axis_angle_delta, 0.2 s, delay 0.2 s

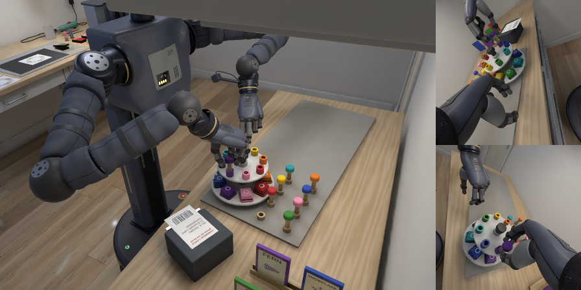R 455 -151 948, -2 4 -100, 56 83 2, 22, tips 15 28 124, 23 66 126, 6 63 125, -10 43 56, -22 41 51. L 372 65 875, 0 0 -100, -58 81 0, 41, tips 16 -19 124, 23 -74 125, 6 -75 125, -10 -41 66, -22 -38 59. Base. Camera 838 -717 1479, -49 66 -58, 82 57 -4

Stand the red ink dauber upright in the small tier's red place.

right position: 0.0 0.0 0.0; gripper: 3.1; thumb: 0.0 -0.4 0.0; index: 0.0 0.4 0.0; middle: 0.1 0.6 0.0; ring: 0.0 -0.2 0.6; little: 0.1 -0.2 0.7
left position: 0.0 0.0 0.0; gripper: 4.1; thumb: 0.0 0.0 0.0; index: 0.0 0.0 0.0; ring: 0.0 0.0 0.0; little: 0.0 0.0 0.0
base: 0.0 0.0 0.0
